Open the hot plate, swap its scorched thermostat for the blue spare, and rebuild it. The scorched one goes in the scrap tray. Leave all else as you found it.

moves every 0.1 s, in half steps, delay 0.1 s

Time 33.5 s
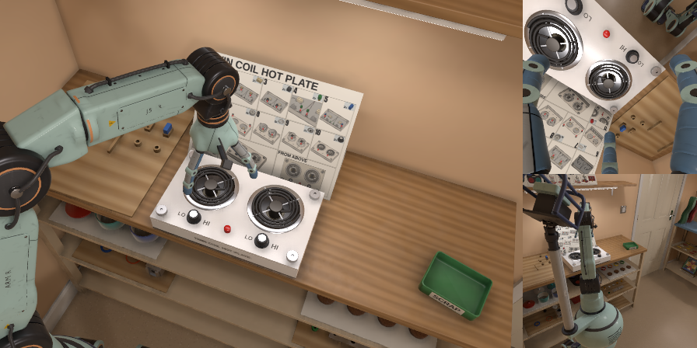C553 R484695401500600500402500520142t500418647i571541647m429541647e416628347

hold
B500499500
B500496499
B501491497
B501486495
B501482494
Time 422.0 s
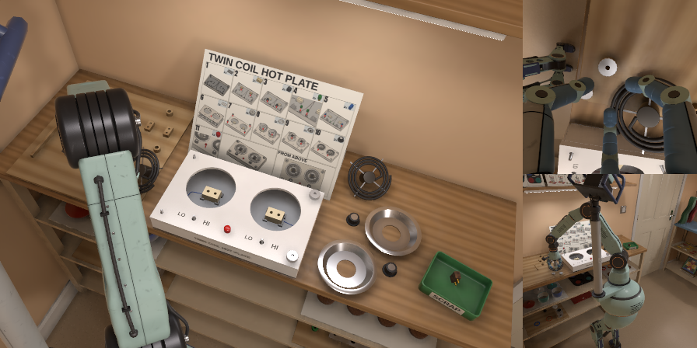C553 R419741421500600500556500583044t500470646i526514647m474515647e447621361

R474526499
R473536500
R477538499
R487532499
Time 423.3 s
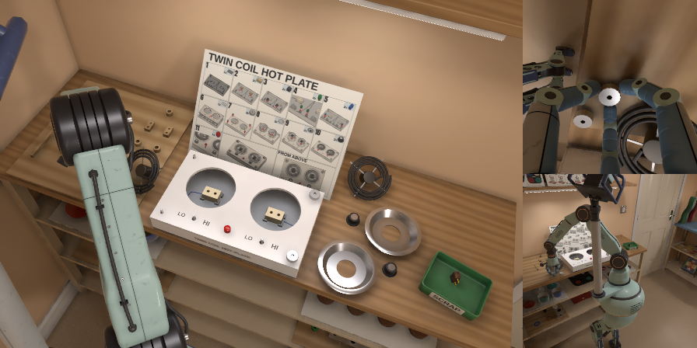C553 R413751421500600500556500583026t500479647i518510647m482511647e443627367

Rt500505497i492496495m508495495
Rt500510494i486492491m515491491
Rt500514493i482490490m518490489
Ri483491491
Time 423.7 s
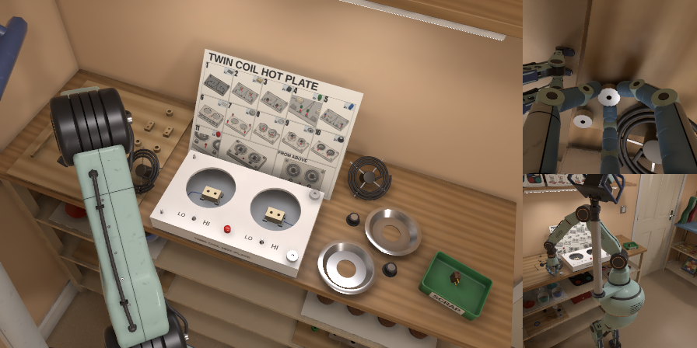C553 R413751421500600500556500583022t500480646i516509646m484509646e443627367

R500492500
R500478500m516490491
R502468499
R500466497
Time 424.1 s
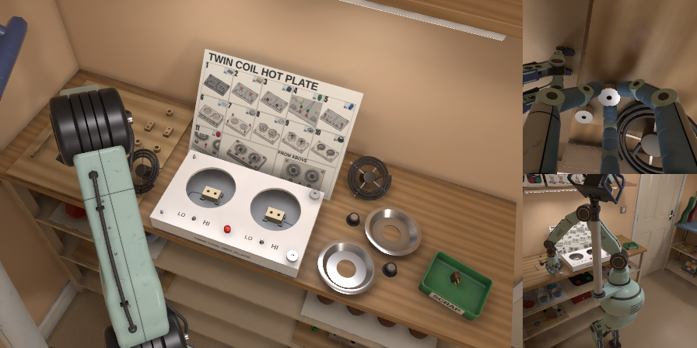C553 R413748421500600500557500583022t500481646i516509646m484510646e443626365

R499472498
hold
hold
hold
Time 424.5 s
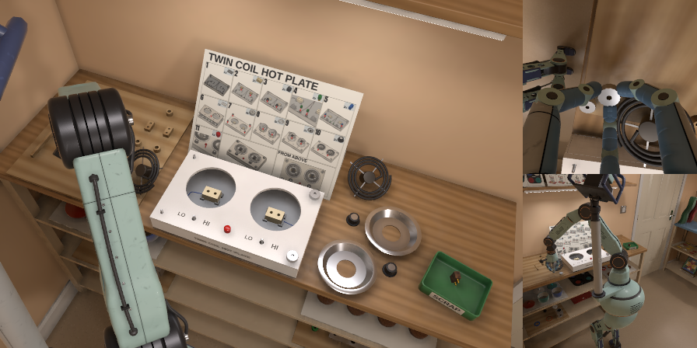C553 R413743420500600500557500583022t500480646i516509646m484509646e444623363

R508494504500482500500
R519488509500462500500
R529480513500440500500t500514493i483490490m517489490
R539474516500422500500t500515493i482490490m518489490
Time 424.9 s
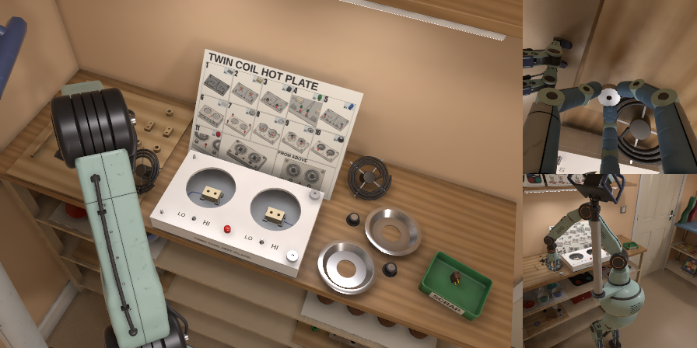C553 R416742422500600500539500592022t500480646i516509646m484509646e445623363

R544472520500410500500
R545470522502406499500
R545472522502406499500
R544476520500404497500
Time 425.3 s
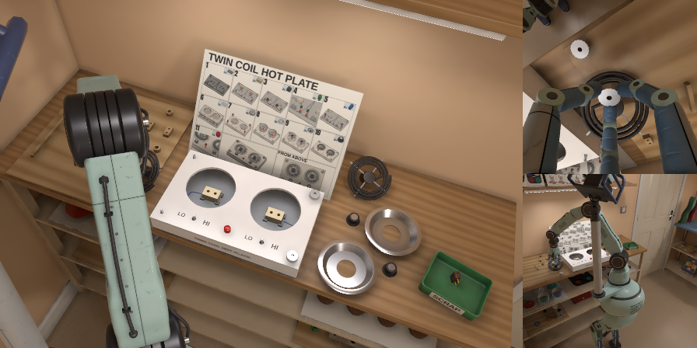C553 R425735426499600500473499596022t500481646i516509646m484509646e450621361

R545480522500404497500
R545484522499404498500
R545486522500404500500
R545486522502404499500
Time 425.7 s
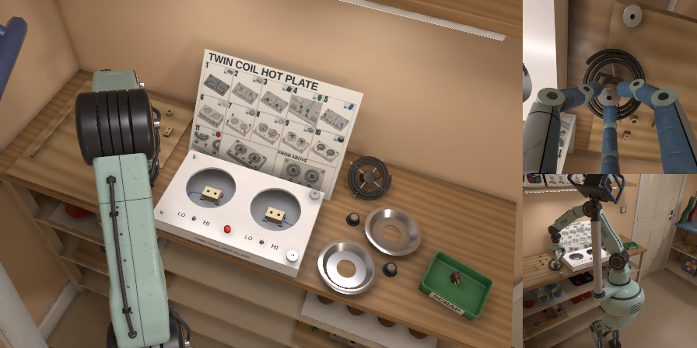C553 R435731431500600500416500554022t500481646i516509646m484509646e454620361

R547484520502404499500
R547486520500404497500
R545490522500404497500
R544494520500404500500
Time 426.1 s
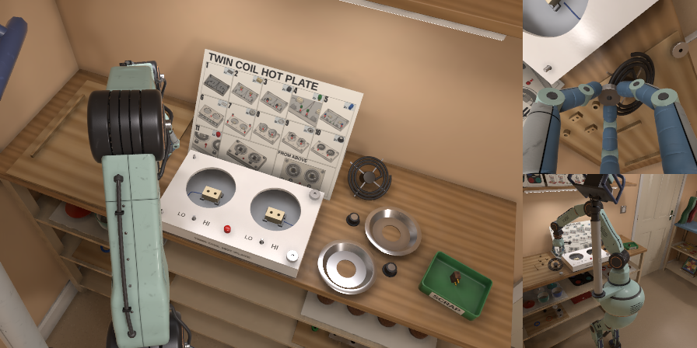C553 R445728435500600500401500484022t500481646i516509646m484509646e458620362

R545496522500404500500
R547498520502404499500
R544500520502408499500
R540502518502412499500
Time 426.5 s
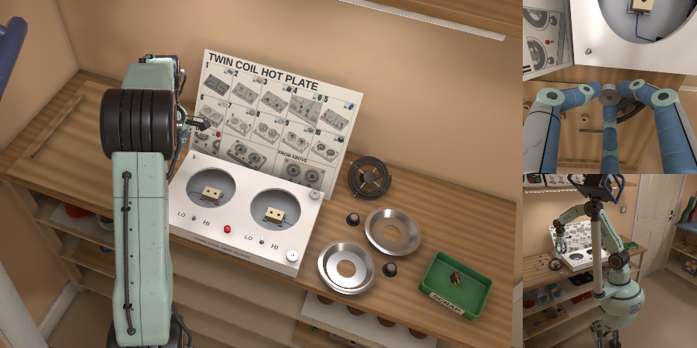C553 R455727440499600500436499423022t500481646i516509646m484509646e462622364

R532500514502430499500
R521500509499454498500
R511500505499478498500
R502500503502492499500
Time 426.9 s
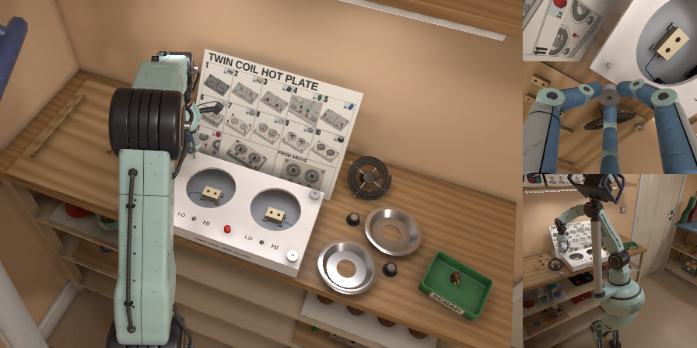C553 R461728443500600499477499403022t500481646i516509646m484509646e464624366

hold
R499500498
R502502499
R510512503
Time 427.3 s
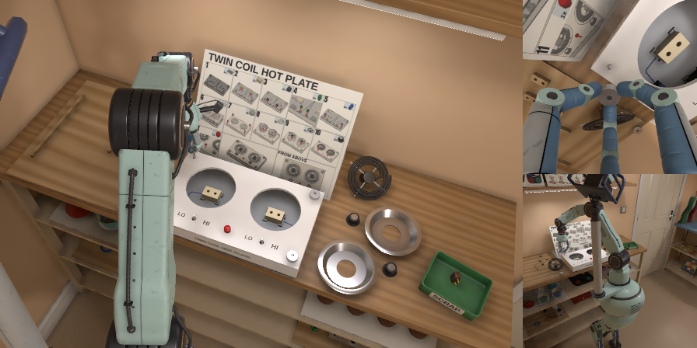C553 R461728443500600500478500402022t500481646i516509646m484509646e464624366

R518522504
R521530505500502500500
R518534504
R511532502
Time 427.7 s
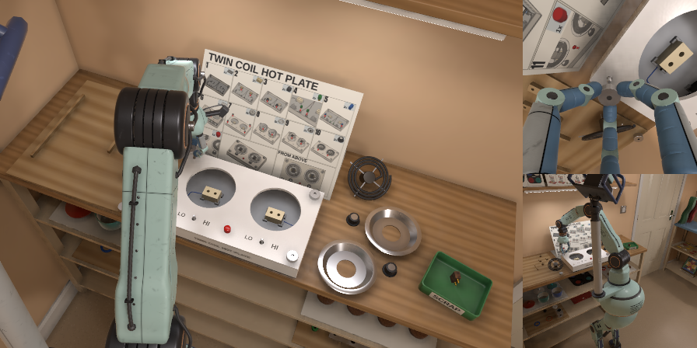C553 R465733444500600500477500403022t500481646i516509646m484509646e465626368

R503524500
R500516500
R500510500
R500506500
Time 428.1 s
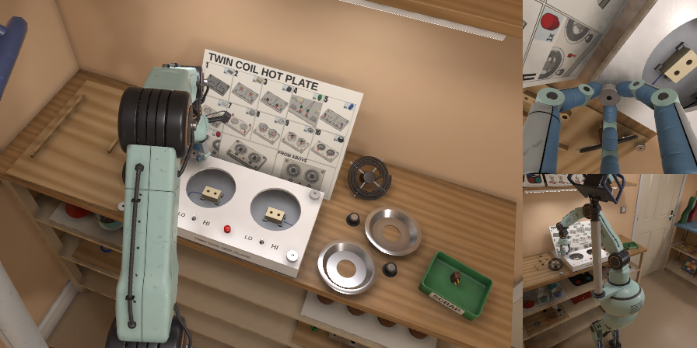C553 R466738444500600500477500403022t500481646i516508645m484509646e466628371

Rt500515492i483490491
hold
hold
R499502498500504500500
R500502500500508500500
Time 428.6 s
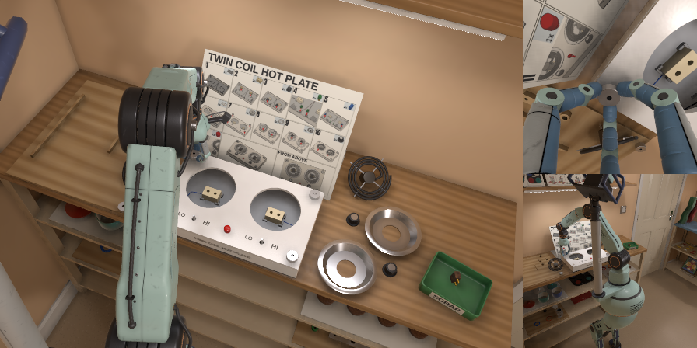C553 R466738444500600500477500403022t500481645i516508646m484509646e466628371

R500502500498512501500
R500502500498522501500
R502502499500558500500m516488490
R500502497500596500500
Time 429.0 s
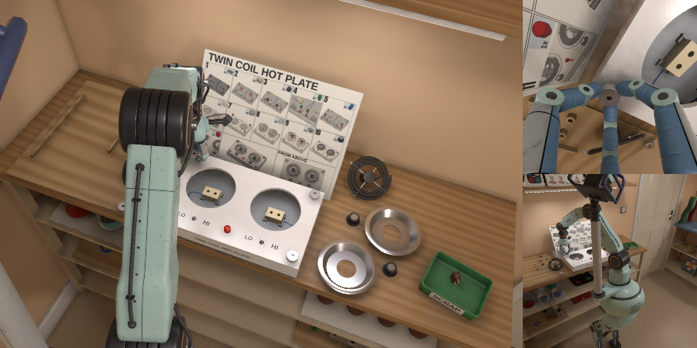C553 R466738444500600500462500408022t500481645i516508646m484510646e466628371

R499502498500614500500
R500502500500616500500
R502502499500618500500
R502502499500616503500
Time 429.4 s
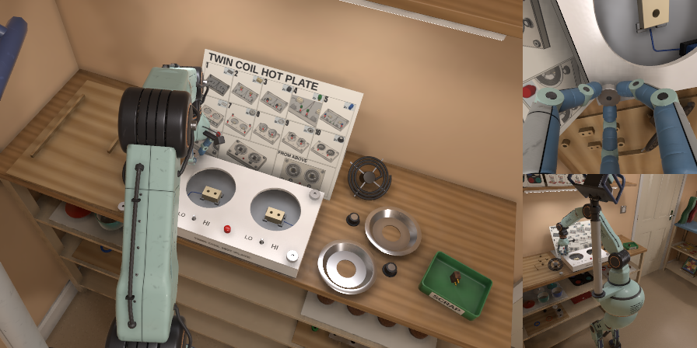C553 R466738444500600500406500467022t500481645i516508646m484509646e466628371

R502502499500616503500
R502502499500618500500
R502502499500618500500
R502502499498616501500
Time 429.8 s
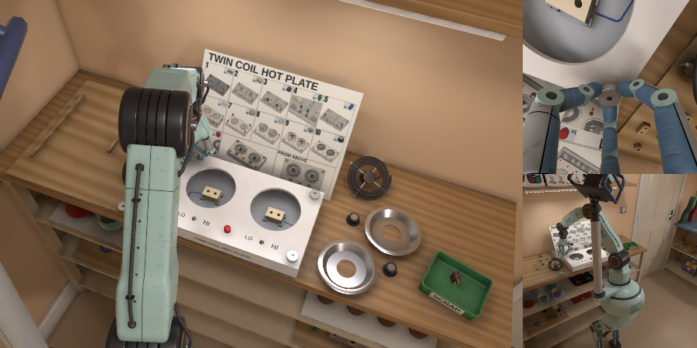C553 R466738444500600500414500551022t500481645i516509646m484510646e466628371

R502502499498618501500
R500502497498618501500
R500502497500616500500
R500502497500616500500m517487489
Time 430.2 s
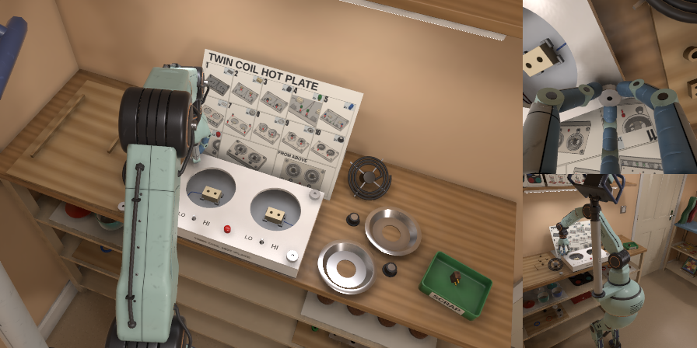C553 R466738444500600500485500599022t500481645i516509646m484510646e466628371

R500502497498618501500
R500502497498616501500
R500502497500616500500
R500502497500616500500
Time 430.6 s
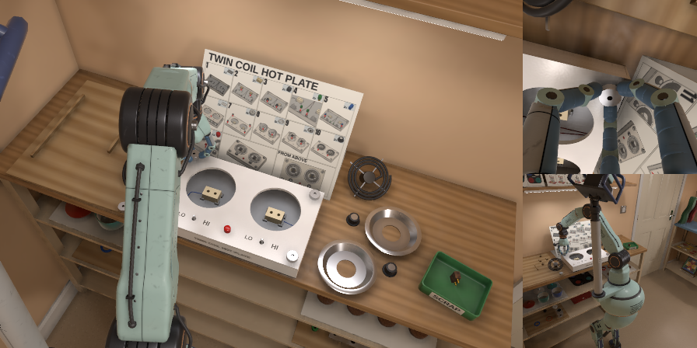C553 R466738444500600500566500575022t500481645i517508646m484510646e466628371

R500502497498616501500i481491489m516487490
R500502497498616501500
R500502497500616500500
R500502497500618500500
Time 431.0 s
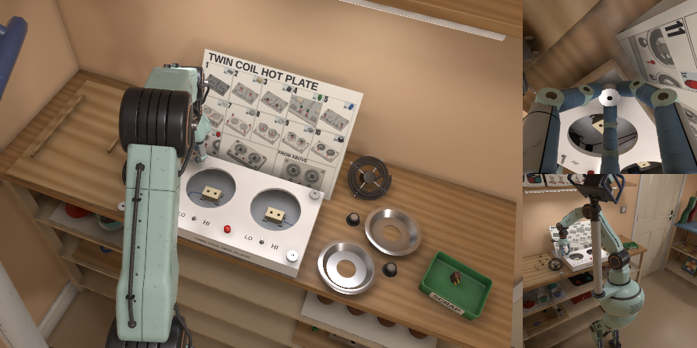C553 R466738444500600500600500498022t500481645i516508646m484509645e466628371

R499502498500618500500
R499502498498616501500
R499502498500618503500
R499502498500608500500
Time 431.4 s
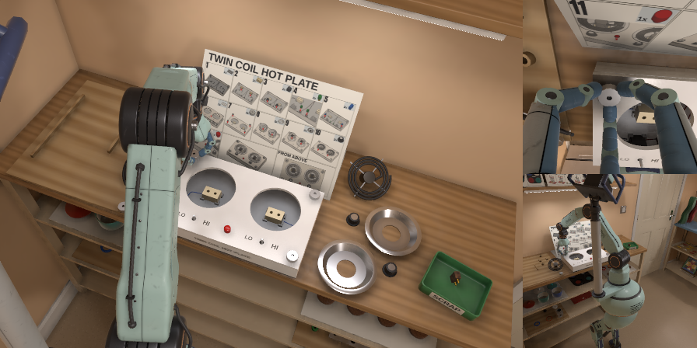C553 R466738444500600500562500421022t500481645i516508646m484509645e466628371

R499502498500568500500
R499502498500524500500t500515493i482491490
hold
hold
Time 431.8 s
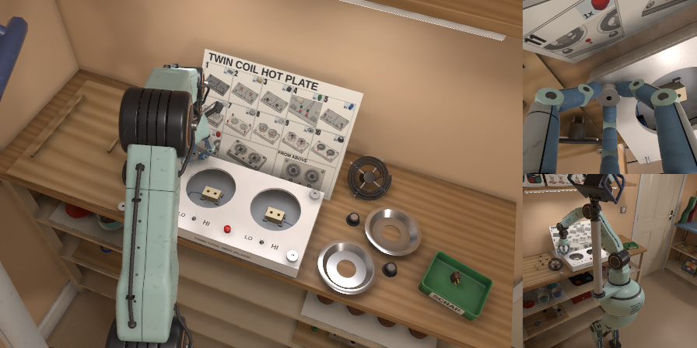C553 R466738444500600500525500403022t500481645i516508645m484509645e466628371

R500502500500496500500t500512495i487493493m513491493
R500502500500490500500t500504498i495498498m504497498
R500498500500480500500t500499500i501500500m499501500
R500496500500466500500t500497500i503501500m498502500
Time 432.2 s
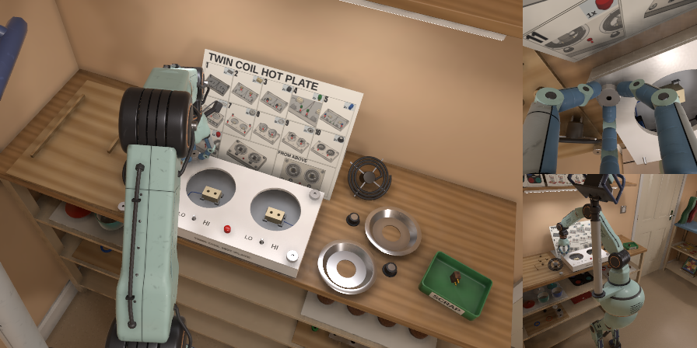C553 R466738444500600500530500405023t500480645i516509646m483509646e466628371

R500498500500434500500t500497500i503501500m497502500
R500498500500402500500
R500500500500388500500m499501500
R500500500500386500500i503502500m498501500
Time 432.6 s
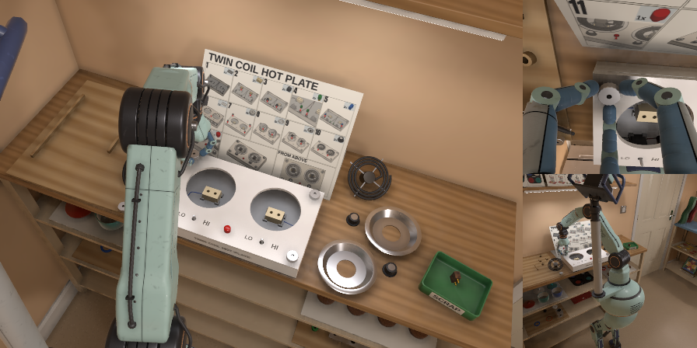C553 R466738444500600500577500436030t500476645i519510646m480511646e466628371

R500500500500386500500t500499501m498502501
R500500500502386499500t500498501i503502501
R500500500502386499500i502502501
R500500500500384500500m499501500
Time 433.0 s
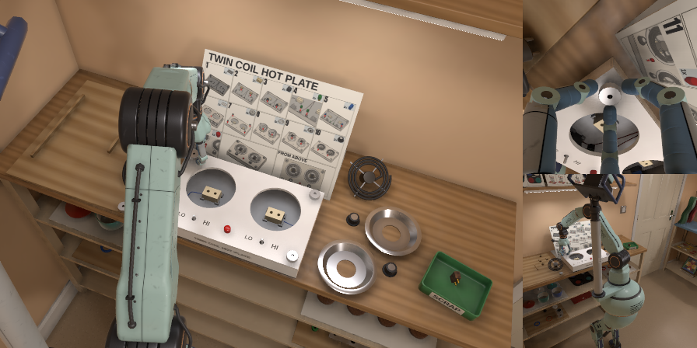C553 R466738444500600500599500517034t500475646i522512646m478513647e466628371

R500500500500384500500t500499500
R500500500500386500500
R500500500500386500500m499500500
R500500500500386500500
